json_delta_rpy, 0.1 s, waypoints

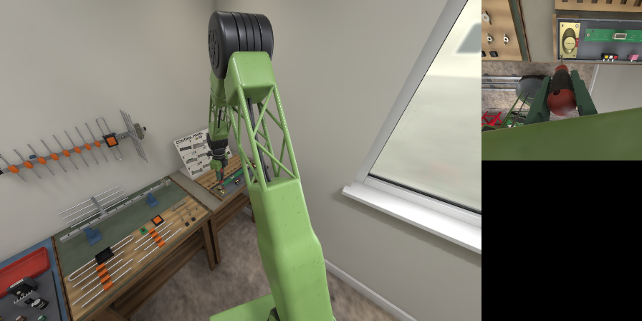R 740 81 158, 1 0 -100, 76 -65 1, 32. Base. Camera 24 170 760, 79 -23 -56, -28 -96 0

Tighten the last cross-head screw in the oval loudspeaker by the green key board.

{"arm": {"position": {"x": 0.6, "y": -0.2, "z": -3.9}, "rotation": {"roll": 0.0, "pitch": 0.0, "yaw": -14.5}, "grip": 0.00}}
